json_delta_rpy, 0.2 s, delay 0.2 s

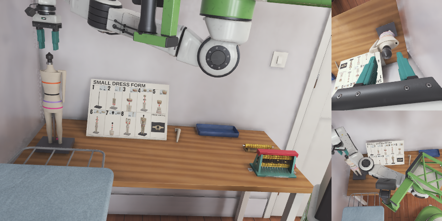R 1020 79 470, 0 0 -100, 87 50 0, 46. Base. Camera 48 711 683, 48 -79 -38, -82 -56 10

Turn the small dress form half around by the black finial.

{"arm": {"position": {"x": 0.3, "y": 0.0, "z": -10.5}}}
